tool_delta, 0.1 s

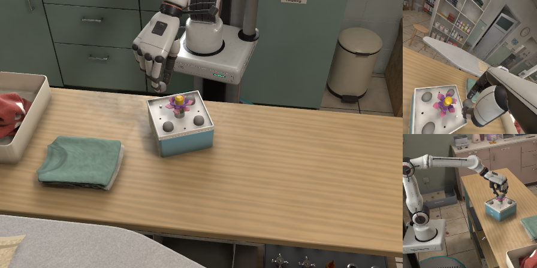R -103 892 1075, -5 100 -9, -46 -10 -88, 12, tips 21 44 176, 22 91 177, 9 64 89, -14 61 79, -31 59 72. Camera 1087, 1 72 70, 100 -1 0

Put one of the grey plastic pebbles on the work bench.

R525520504502500493488t500504499i500496499m500500500r500500501l501499501
